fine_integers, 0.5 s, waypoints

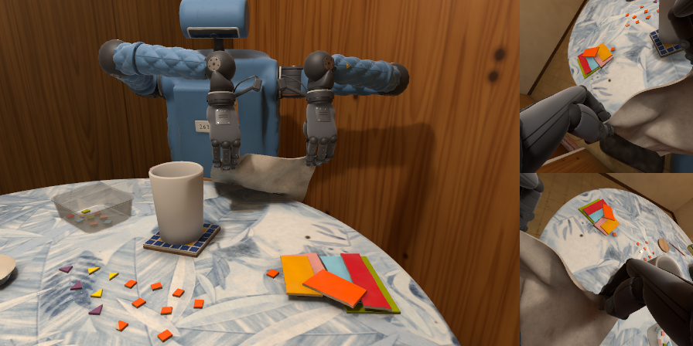R 550 92 885, -34 -8 -94, 92 18 -35, 0, tips 15 36 124, 24 50 125, 6 51 125, -13 48 121. L 510 287 884, -34 -7 -94, -92 -18 35, 0, tips 15 -38 124, 24 -51 125, 6 -50 126, -13 -47 121. Camera 1354 215 1140, -94 -6 -33, -6 100 0
55004,9178,88454,-18302,-22373,4127,0,1460,3590,12364,2370,4979,12473,560,5100,12512,-1262,4768,12080,51037,28667,88441,22033,-18051,-3210,0,1524,-3790,12413,2378,-5065,12497,560,-4986,12583,-1258,-4727,12110

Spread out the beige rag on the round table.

62773,12293,82208,-18788,-23158,2780,0,2163,7150,10637,2184,2841,11420,560,3911,11921,-1212,4733,12050,58635,31787,82337,22889,-18546,-2173,0,2162,-7512,10509,2190,-2813,11345,560,-3649,11826,-1303,-4719,12112
